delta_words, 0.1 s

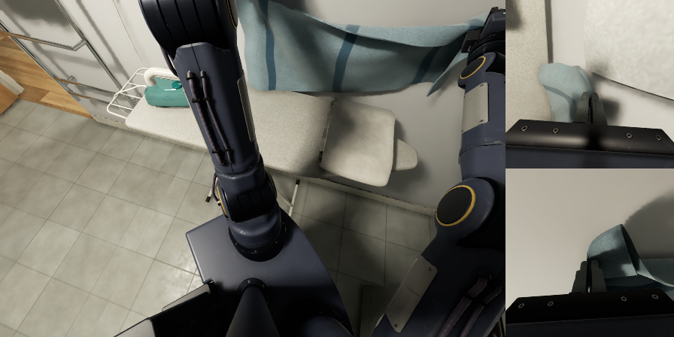R 559 273 523, 48 0 88, 33 93 -18, 5. L -30 288 713, 19 79 59, 24 -62 75, 3. Camera 1533, 0 90 44, 100 0 0

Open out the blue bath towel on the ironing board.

R left 12 down 19 near 17 tipnear 7 tipleft 5 close 5 L left 13 down 25 near 19 tipaway 0 open 2
